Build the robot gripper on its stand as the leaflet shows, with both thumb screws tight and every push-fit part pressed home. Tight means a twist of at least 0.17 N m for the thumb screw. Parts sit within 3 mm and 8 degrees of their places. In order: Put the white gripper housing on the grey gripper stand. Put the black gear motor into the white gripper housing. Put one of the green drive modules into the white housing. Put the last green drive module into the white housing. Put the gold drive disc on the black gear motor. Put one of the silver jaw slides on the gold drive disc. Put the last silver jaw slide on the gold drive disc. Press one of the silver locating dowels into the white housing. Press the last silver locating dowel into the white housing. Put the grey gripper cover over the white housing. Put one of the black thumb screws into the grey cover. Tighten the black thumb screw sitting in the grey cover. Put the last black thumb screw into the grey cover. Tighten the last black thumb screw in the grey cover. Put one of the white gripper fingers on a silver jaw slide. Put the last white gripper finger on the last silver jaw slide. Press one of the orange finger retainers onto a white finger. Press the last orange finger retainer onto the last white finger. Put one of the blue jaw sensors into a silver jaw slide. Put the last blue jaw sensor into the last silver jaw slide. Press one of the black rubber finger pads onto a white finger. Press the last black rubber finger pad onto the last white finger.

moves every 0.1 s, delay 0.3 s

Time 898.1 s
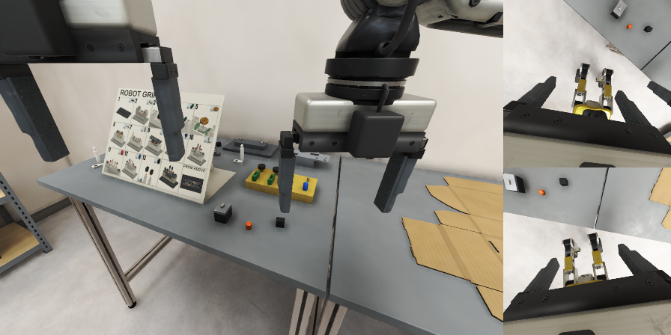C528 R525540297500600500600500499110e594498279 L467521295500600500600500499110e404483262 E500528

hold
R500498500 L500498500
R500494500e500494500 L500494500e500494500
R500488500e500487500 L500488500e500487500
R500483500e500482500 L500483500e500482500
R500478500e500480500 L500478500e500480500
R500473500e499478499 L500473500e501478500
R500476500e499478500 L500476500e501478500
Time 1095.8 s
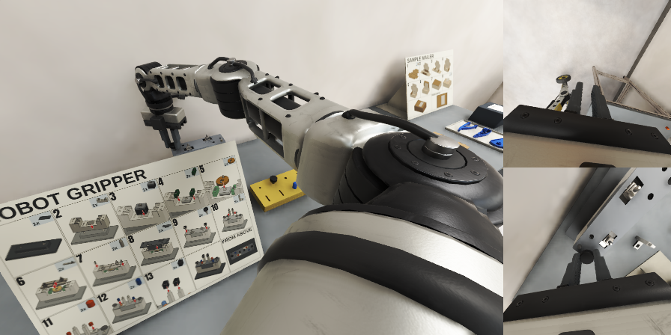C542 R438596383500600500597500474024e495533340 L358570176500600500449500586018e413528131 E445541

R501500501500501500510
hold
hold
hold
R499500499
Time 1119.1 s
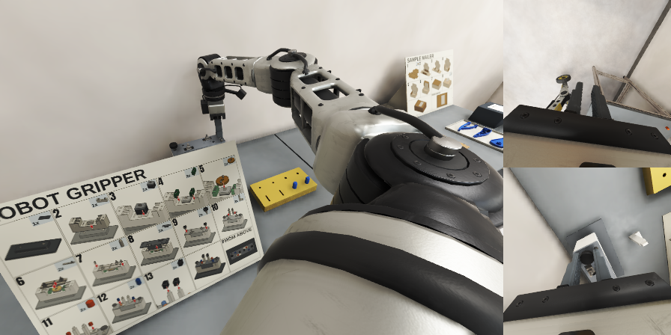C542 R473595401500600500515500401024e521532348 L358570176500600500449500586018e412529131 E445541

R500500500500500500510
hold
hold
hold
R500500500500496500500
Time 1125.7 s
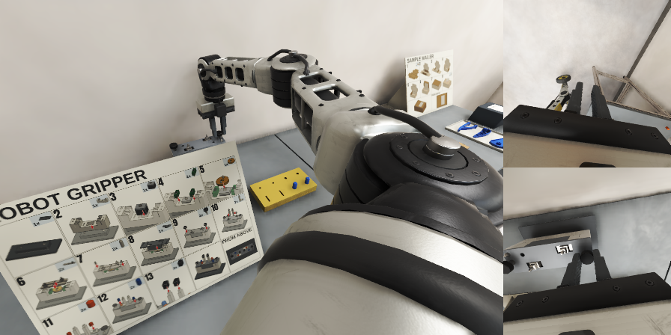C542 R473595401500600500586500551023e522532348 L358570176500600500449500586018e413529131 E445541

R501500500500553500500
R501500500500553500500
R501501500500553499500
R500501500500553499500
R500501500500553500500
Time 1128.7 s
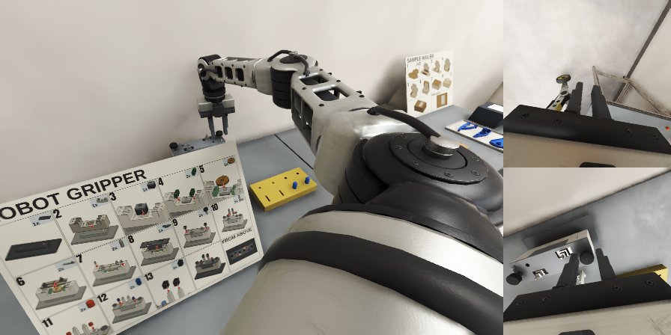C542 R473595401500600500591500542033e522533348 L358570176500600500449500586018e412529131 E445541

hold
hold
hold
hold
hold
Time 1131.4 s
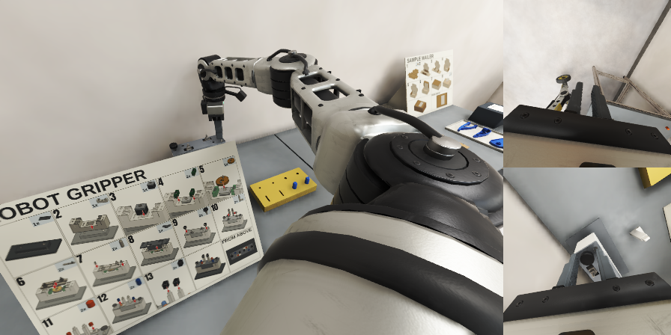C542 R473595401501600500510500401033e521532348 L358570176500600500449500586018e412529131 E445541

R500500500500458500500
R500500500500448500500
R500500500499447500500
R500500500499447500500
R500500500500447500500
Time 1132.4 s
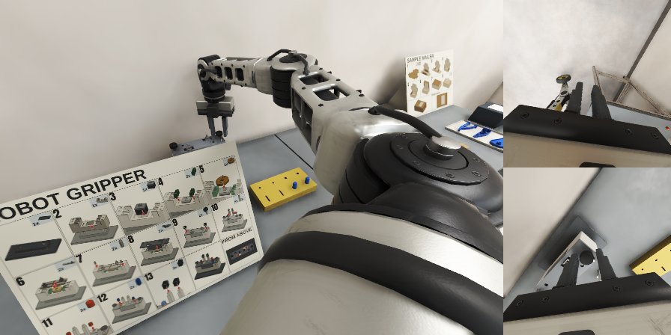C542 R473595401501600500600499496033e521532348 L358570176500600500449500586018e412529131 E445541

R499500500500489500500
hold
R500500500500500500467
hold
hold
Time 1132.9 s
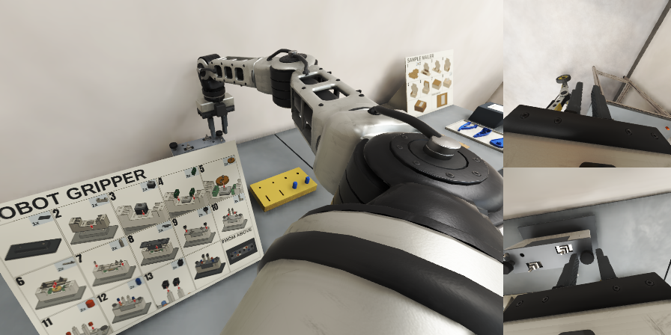C542 R473595401500600500586500552033e521532348 L358570176500600500449500586018e412529131 E445541

hold
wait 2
R501500500500522500500
R501500500500545500500
R501501500500553500500
R500501500500553500500
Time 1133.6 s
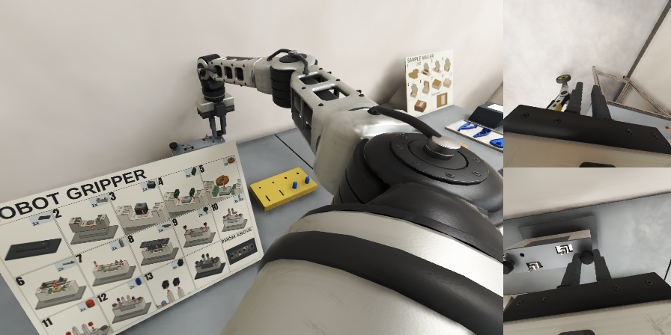C542 R473595401500600500588500548023e521532348 L358570176500600500449500586018e412529131 E445541

R500501500500553500500
R500501500500553500500
R501501500500553500500
R501501500500553500500e500496500 Le500500500
R501501500500553499500
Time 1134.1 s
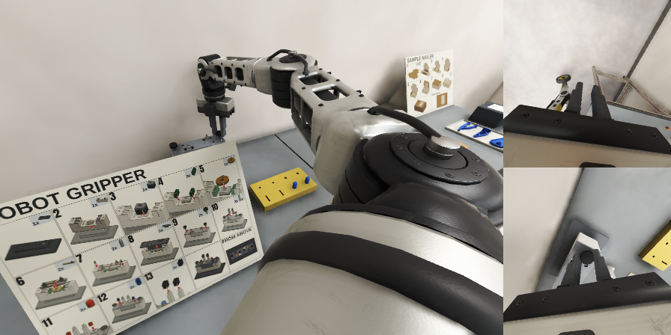C542 R473595401500600500589500453023e521532348 L358570176500600500449500586018e412529131 E445541

R500501500500550499500
R500501500500531500500
R500501500500511500500
hold
hold
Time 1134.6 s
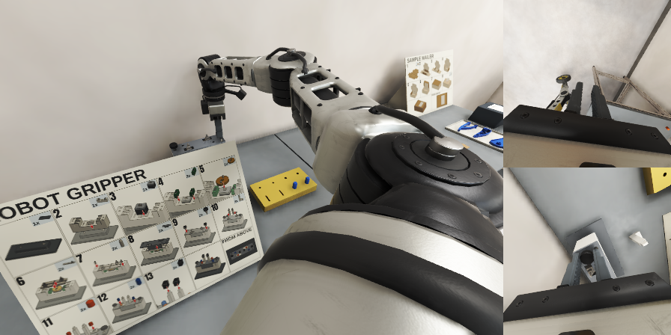C542 R473595401500600500515500401023e521531348 L358570176500600500449500586018e412529131 E445541

R501501500500500500510
hold
hold
hold
R499499500500496500500
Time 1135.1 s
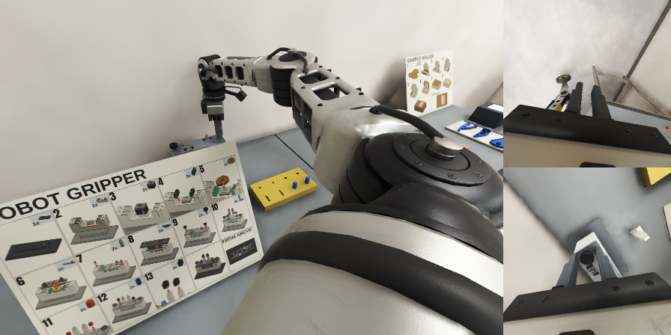C542 R473595401500600500510500401033e521531348 L358570176500600500449500586018e412529131 E445541

R499500500500477500500
R500500500500458500500
R500500500500449500500
R500499500500447500500
R500500500500447500500
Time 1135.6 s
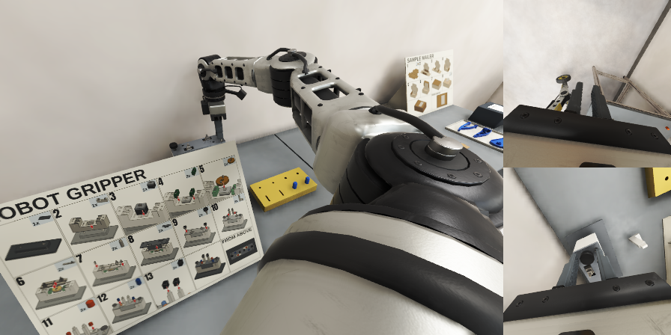C542 R473595401500600500542500409033e521532348 L358570176500600500449500586018e412529131 E445541

R500500500500447500500
R500500500500447500500
R500500500500447500500
R500500500500447500500
R500500500500450500500
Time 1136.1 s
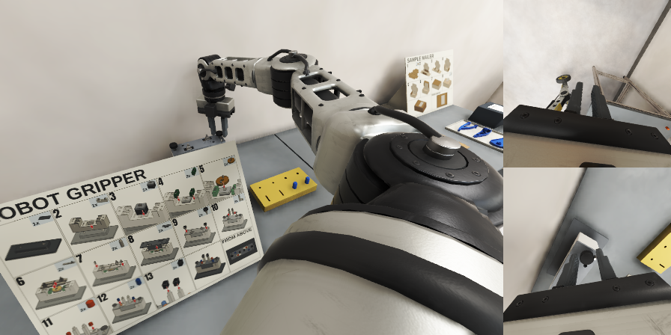C542 R473595401500600500597500476033e522532348 L358570176500600500449500586018e412529131 E445541

R500500500500469500500
R500500500500489500500
hold
R500500500500500500467
hold
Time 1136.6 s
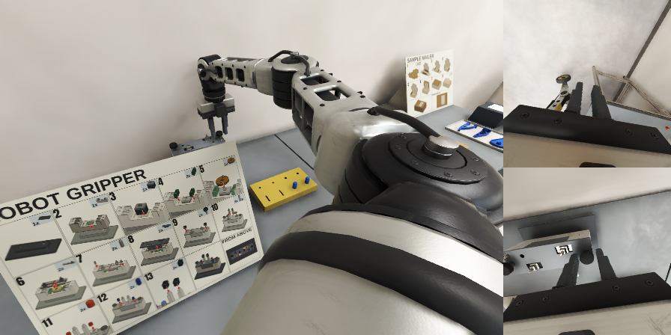C542 R473595401500600500586500551033e522533348 L358570176500600500449500586018e412529131 E445541

hold
hold
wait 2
R500500501500523500500
R500500501500545500500e498497500
R500500501500553500500
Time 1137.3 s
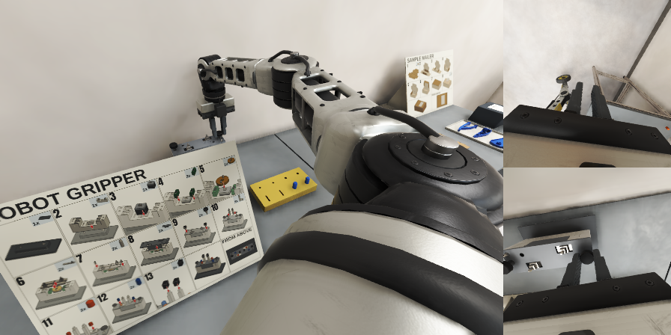C542 R473595401500600500586500551023e522533348 L358570176500600500449500586018e412529131 E445541

R500500501500553500500
R501500501500553500500
R501500501500553500500
R501500501500553500500
R501500501500553500500
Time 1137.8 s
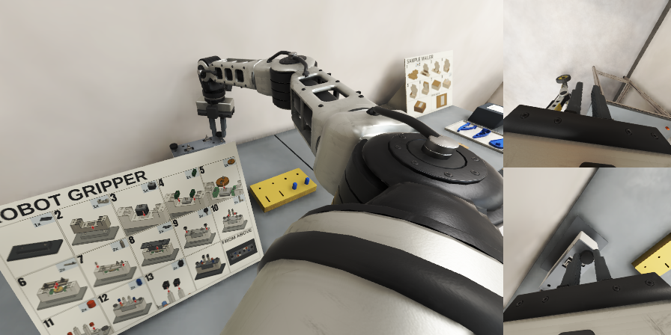C542 R473596401500600500596500472023e521533348 L358571176500600500449500586018e413529131 E445541

R501500501500554499500
R501500500500550499500
R501500500500531500500
R501500500500511500500
hold
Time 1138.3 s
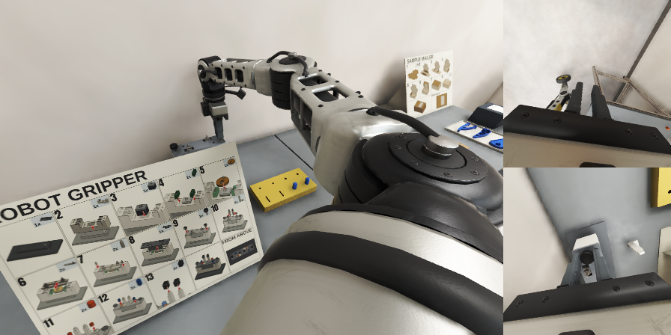C542 R473596401500600500528500404023e521533348 L358571176500600500449500586018e413529131 E445541

hold
R501500500500500500510
hold
hold
hold
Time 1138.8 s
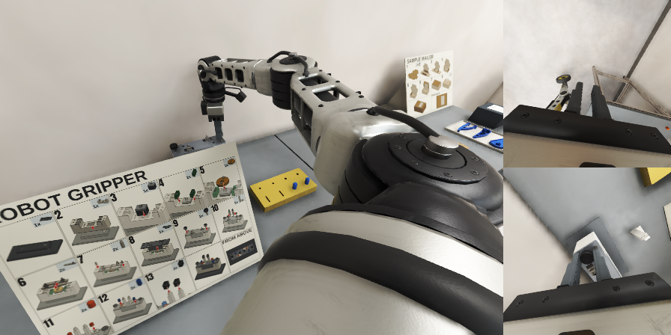C542 R473596401500600500510500401026e521533348 L358571176500600500449500586018e413529131 E445541

R499500500500496500500
R500500500500477500500
R500500500500458500500e499497500 Le500501500
R500500500500449500500
R499499500500447500500
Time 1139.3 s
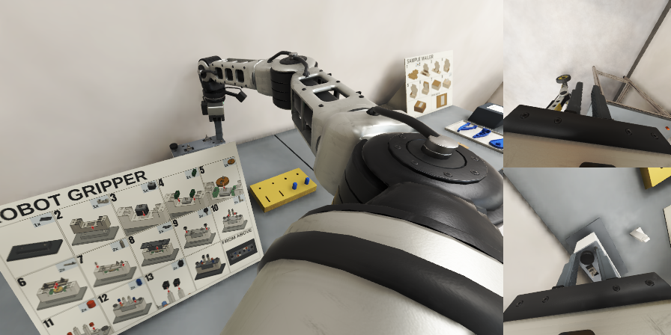C542 R473596401500600500517500401033e522533348 L358571176500600500449500586018e413529131 E445541

R500500500500447500500
R500500500500447500500
R501500500500447500500
R500500500500447500500
R500500500500447500500
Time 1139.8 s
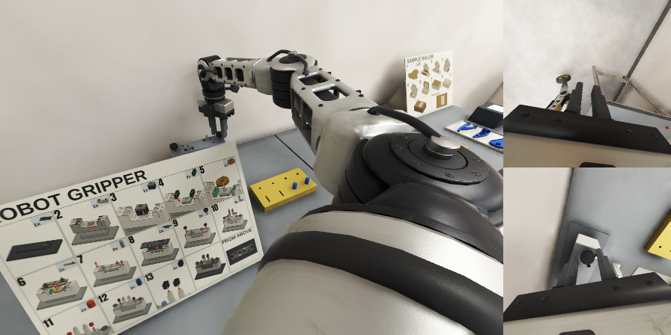C542 R473596401500600500590500457033e521532348 L358570176500600500449500586018e412530131 E445541

R500500500500450500500
R500500500500469500500
R500500500500489500500
hold
R500500500500500499466
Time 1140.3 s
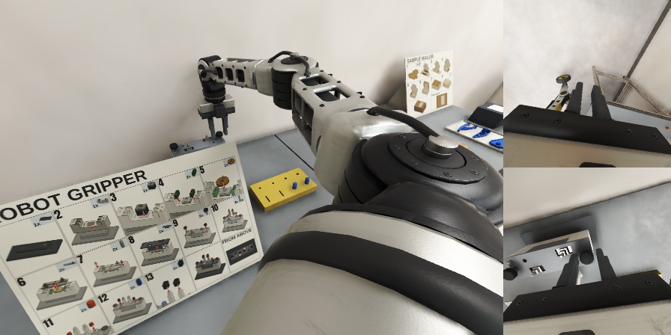C542 R473596401500600500588500548033e522533348 L358571176500600500449500586018e412530131 E445541

hold
hold
hold
hold
hold
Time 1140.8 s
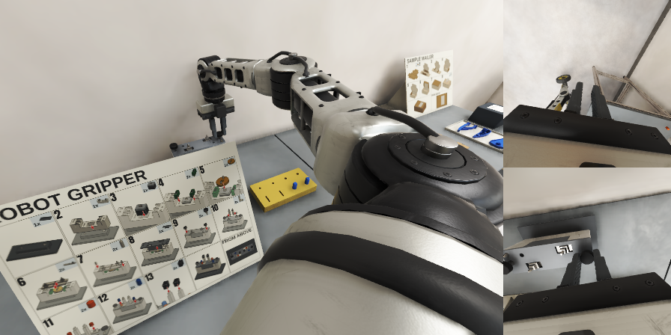C542 R473596401501600500586500551024e521533348 L358571176500600500449500586018e412530131 E445541

R500500500500522500500
R500500500500545500500
R500500500500553500500
R501500500500553500500
R501500500500553500500e501497501
R501500500501553500500
R500501500501553500500
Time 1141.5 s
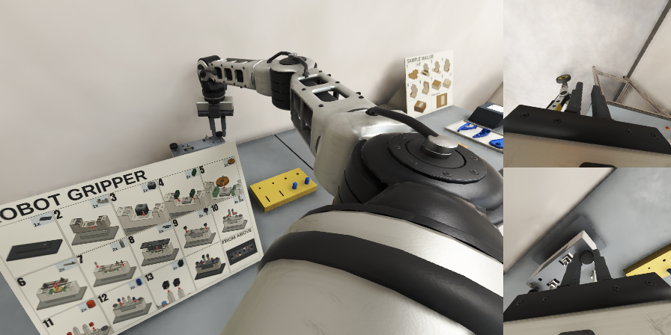C542 R473596401500600500600499491024e521533348 L358571176500600500449500586018e413530131 E445541

R500501501500553500500
R500501501500553500500
R501501501500550500500
R501501500500531500500
R501501500500511500500
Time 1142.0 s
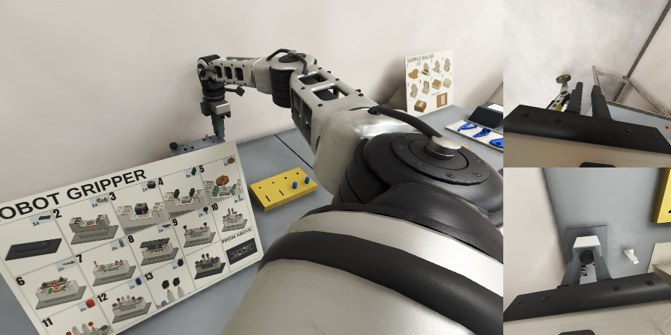C542 R473595401500600500547500412024e521532348 L358570176500600500449500586018e412529132 E445541

hold
hold
R500501501500500500510
hold
hold
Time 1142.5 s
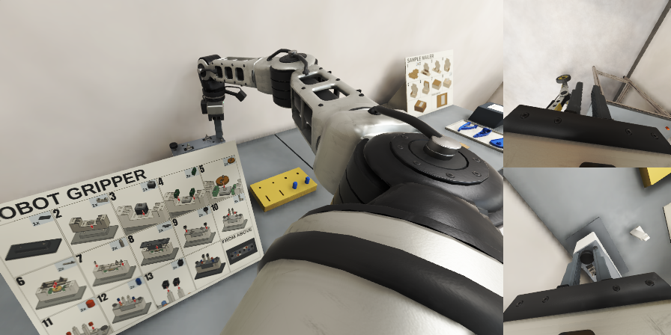C542 R473595401500600500511500401024e521532348 L358570176500600500449500586018e412529131 E445541

hold
hold
R500500500
R500499499500496500500
R500499499500478500500
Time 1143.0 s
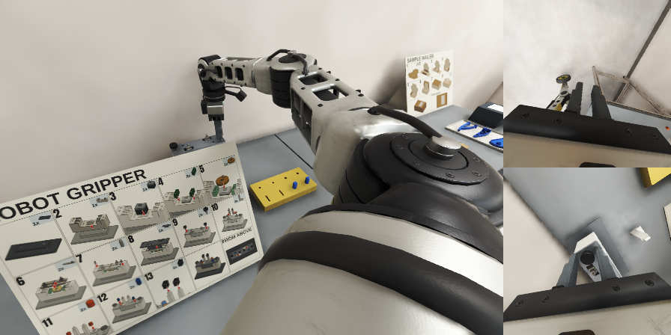C542 R473595401500600500511500401034e521532348 L358570176500600500449500586018e412529131 E445541

R500500500500458500500
R500500500500449500500
R499500500500447500500
R500500500500447500500e500498500
R500500500500447500500
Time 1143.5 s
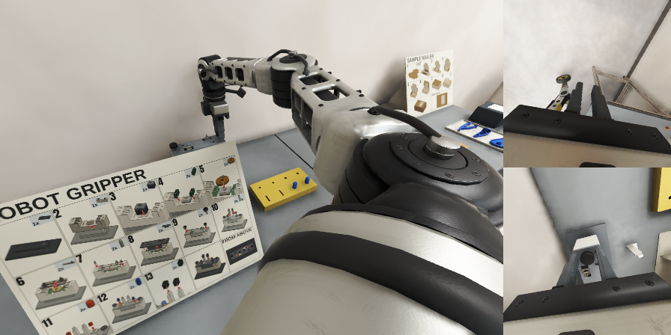C542 R473595401500600500551500414034e521532348 L358570176500600500449500586018e412529131 E445541

R500499500500447500500
R500500500500447500500
R500500500500447500500
R500500500500450500500
R500500500500469500500
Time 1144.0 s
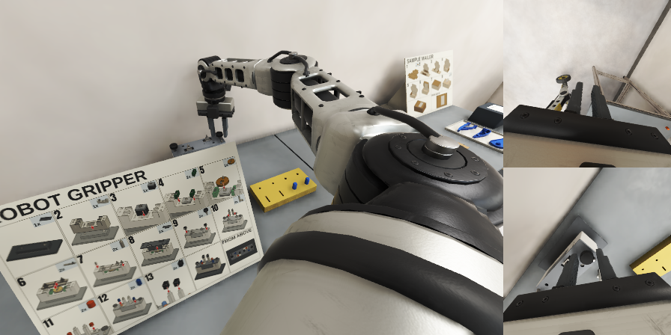C542 R473596401500600500600500496034e522533348 L358571176500600500449500586018e412530131 E445541

R500500500500489500500
hold
R500500500500500500466
hold
hold
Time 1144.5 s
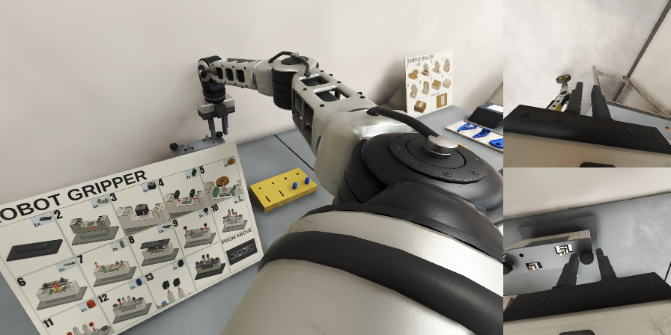C542 R473596401500600500586500551034e522533348 L358571176500600500449500586018e413530131 E445541

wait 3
R500500501500523500500
R500500501500545500500
R500500500500553500500
R500500500500553500500
R501500500500553500500e498496500 Le500501500
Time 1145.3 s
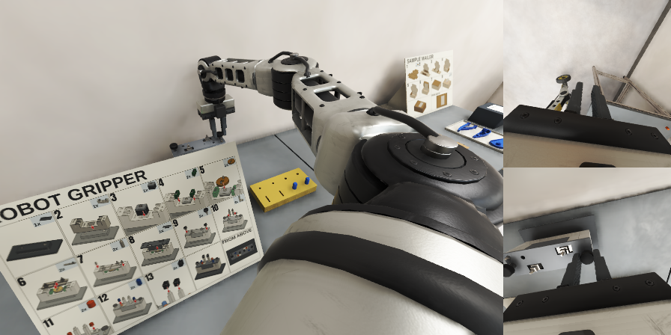C542 R473596401500600500592500540023e522533348 L358571176500600500449500586018e413530131 E445541

R501501501500553500500
R501501501500554500500
R501501500500554500500
R501501500500553500500
R501501500500549499500
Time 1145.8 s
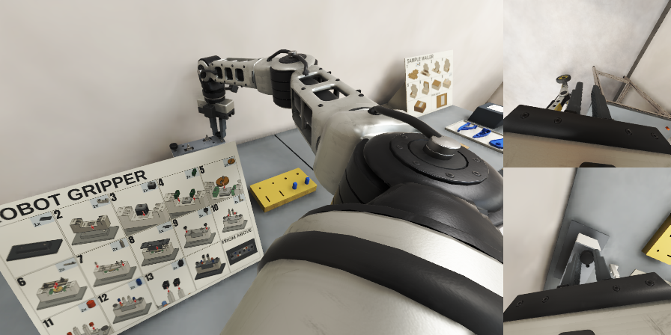C542 R473596401500600500583500445023e521532348 L358571176500600500449500586018e413530131 E445541

R501501500500531499500
R501501500500511500500
R501501500500502500500
hold
hold
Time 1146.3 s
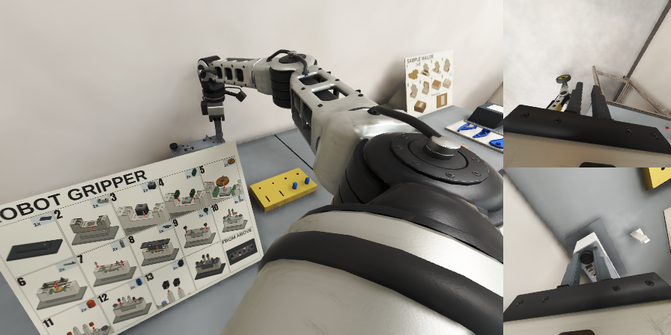C542 R473596401500600500512500401023e521532348 L358571176500600500449500586018e413530131 E445541

R501501500500499500510
hold
hold
hold
R499499500500496500500
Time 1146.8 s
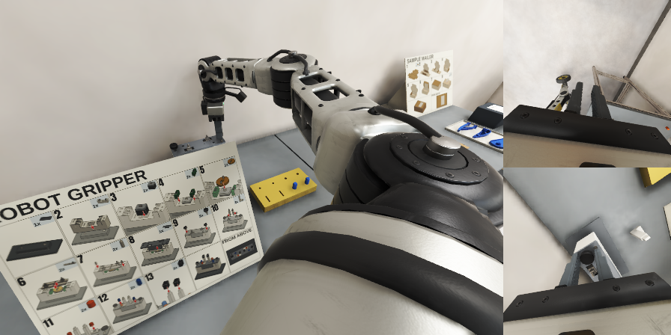C542 R473596401500600500510500401033e522532348 L358571176500600500449500586018e413530131 E445541

R499499500500478500500
R499500500500458500500
R500500500500449500500
R500500500500447500500
R500500500500447500500
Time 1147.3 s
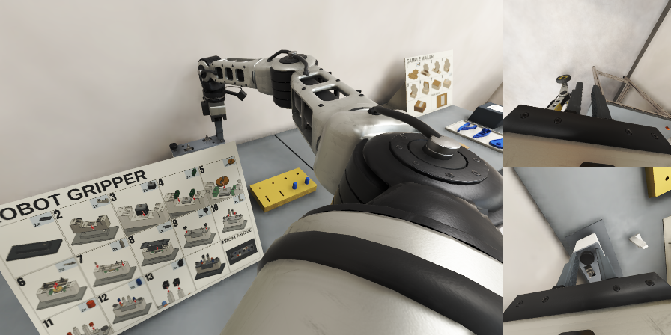C542 R473596401500600500533500406033e522532348 L358570176500600500449500586018e412530131 E445541

R500500500500447500500
R500499500500446500500
R500500500500446500500
R500500500500447500500
R500500500500451500500
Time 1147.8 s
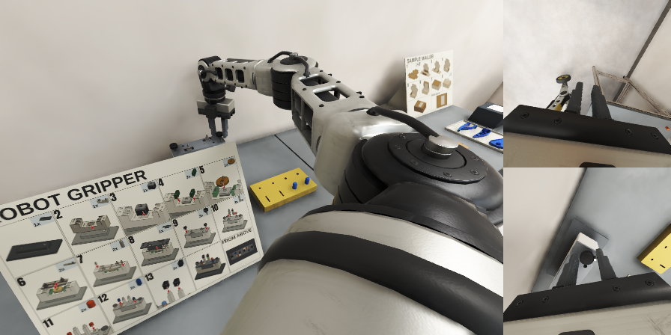C542 R473596401500600500597500476033e522533348 L358570176500600500449500586018e412530131 E445541

R500500500500469500500
hold
hold
R500500500500500499467
hold
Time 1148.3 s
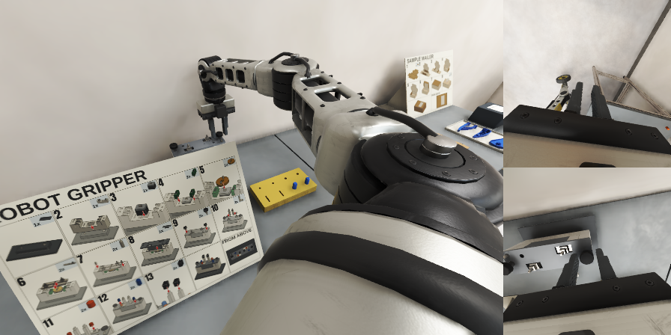C542 R473596401500600500586500551033e522533348 L358570176500600500449500586018e412530131 E445541

R500500501500500500500
hold
hold
hold
R500500501500522500500e500496500
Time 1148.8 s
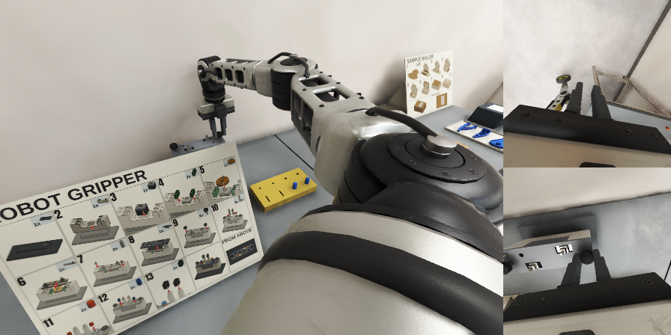C542 R473596401500600500586500552023e522534348 L358570176500600500449500586018e412530131 E445541

R500500501500545500500
R500500501500553500500
R500500501500554500500
R501500501501554500500
R501500501501554500500
R501500501500554500500
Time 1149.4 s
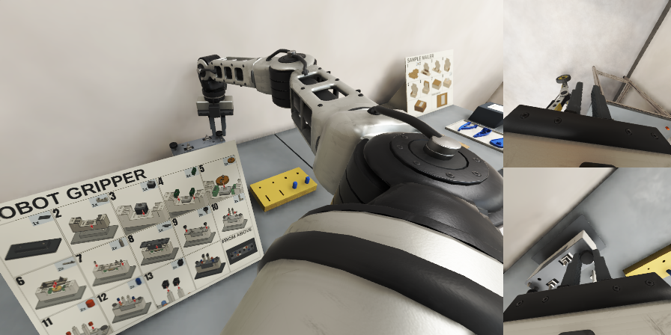C542 R473595401500600499600499493023e521532348 L358570176500600500449500586018e412530131 E445541

R501500501500554500500
R501500501501553500500
R501500500501550499500
R501500500500531500500
R501500500500511500500
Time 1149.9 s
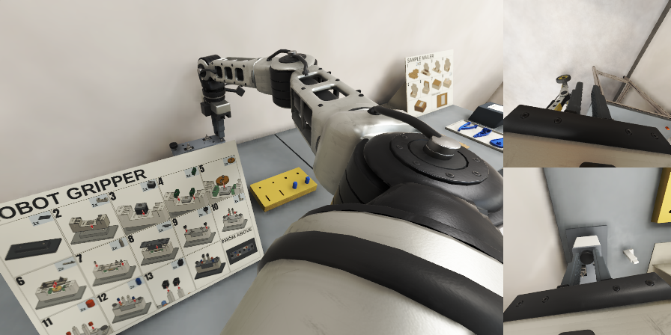C542 R473595401500600500547500412023e521532348 L358570176500600500449500586018e412530131 E445541

hold
hold
R501500500500500500510
hold
hold
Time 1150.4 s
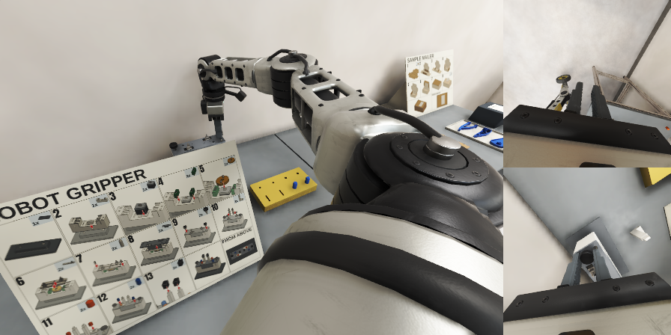C542 R473595401500600500511500401023e522532348 L358570176500600500449500586018e412530131 E445541

hold
R499500500500496500500
R499500500500477500500
R500500500500458500500e498497500 Le499500500
R500500500500449500500
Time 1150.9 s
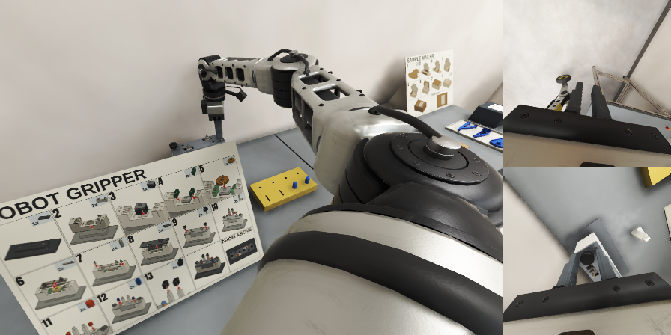C542 R473595401500600500511500401033e522532348 L358570176500600500449500586018e412530131 E445541

R500500500500447500500
R500500500500447500500
R500500500500447500500
R501500500500447500500
R501500500500447500500
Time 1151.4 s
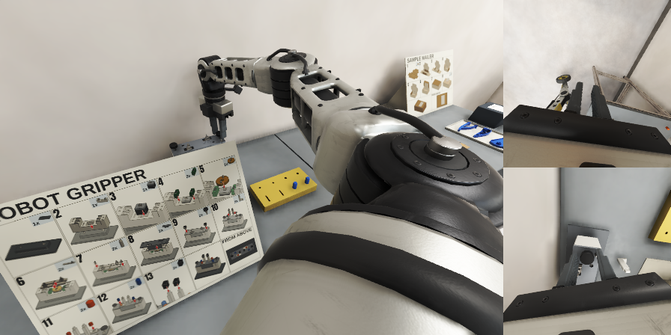C542 R473596401500600500580500441033e521532348 L358570176500600500449500586018e412530131 E445541

R500500500500447500500
R499500500500450499500
R500500500500469499500
R500500500500489500500
hold
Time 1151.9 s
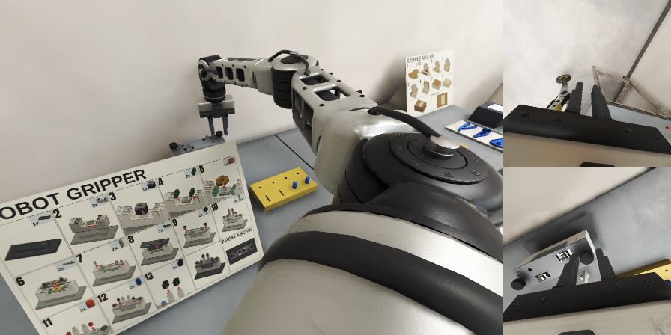C542 R473595401500600500594500535033e522532348 L358570176500600500449500586018e412530131 E445541

R500500500500500500467
hold
hold
hold
hold
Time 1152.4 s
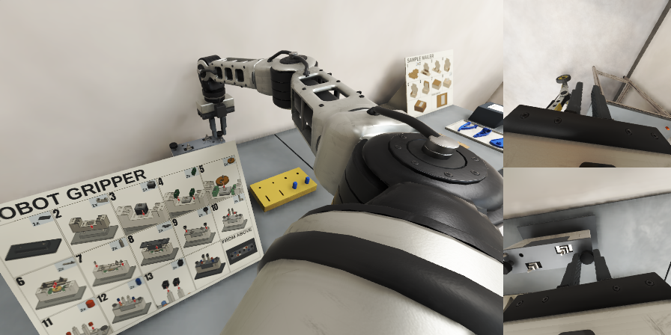C542 R473595401500600500586500552023e522533348 L358570176500600500449500586018e412530131 E445541

hold
R500500500500523500500
R500500500500545500500
R500500500500552500500
R500500501500553500500
R501500501500553500500e500495501
R501500500501553500500
R501500500501553500500
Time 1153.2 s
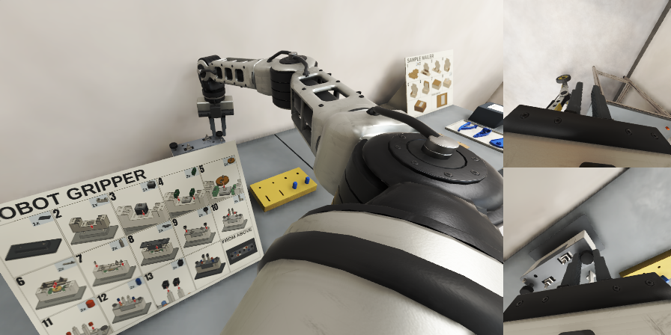C542 R473595401500600500600500502023e521533348 L358570176500600500449500586018e412530131 E445541

R501500500500553500500
R501500501500554500500
R501500500500550500500
R501500500500531500500
R501500500500512500500
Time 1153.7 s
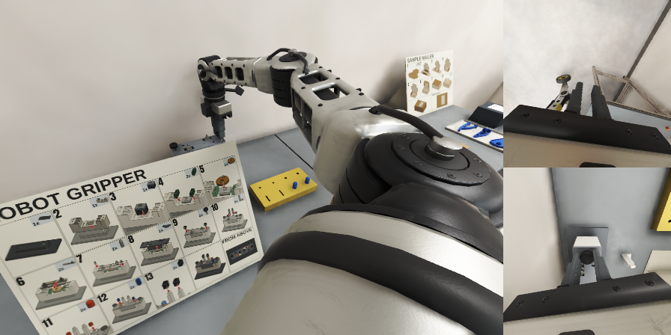C542 R473596401500600500556500417023e521532348 L358570176500600500449500586018e412530131 E445541

hold
hold
R501500500500500500510
hold
hold
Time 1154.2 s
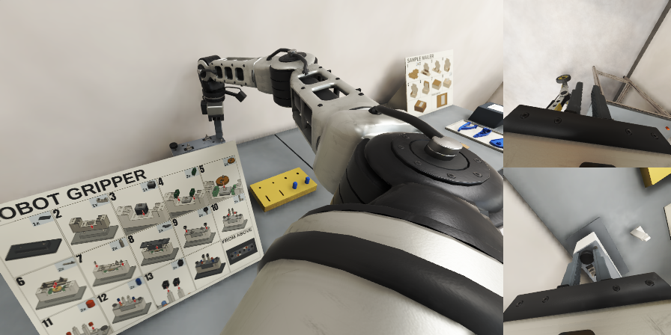C542 R473596401500600500511500401023e521532348 L358570176500600500449500586018e412530131 E445541

hold
R499500500500496500500
R499500500500478500500
R500500500500458500500
R500500500500448500500
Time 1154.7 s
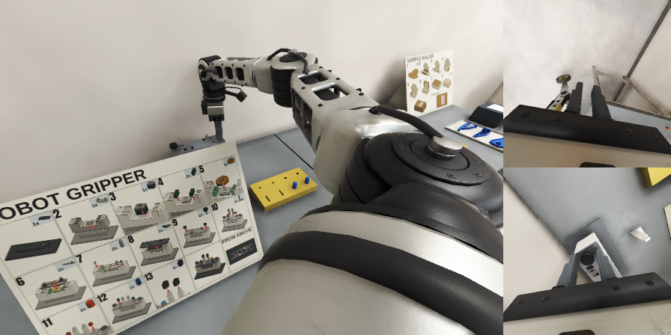C542 R473596401500600500511500401033e522532348 L358570176500600500449500586018e412530131 E445541

R500500500500447500500
R500500500500447500500
R500500500500447500500
R500500500500447500500
R500500500500447500500
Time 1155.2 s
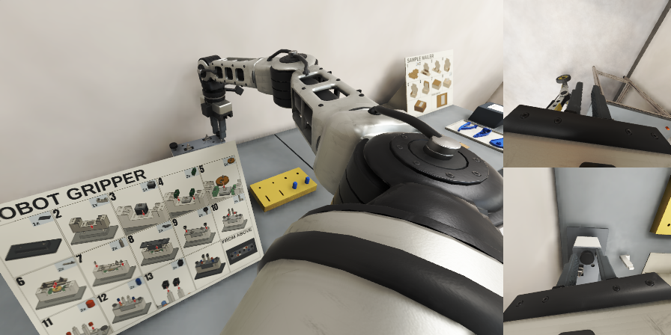C542 R473595401500600500574500433033e522532348 L358570176500600500449500586018e412530131 E445541

R500500500500447500500
R500499500500450500500
R500499500500469499500
R500500500500489499500
hold
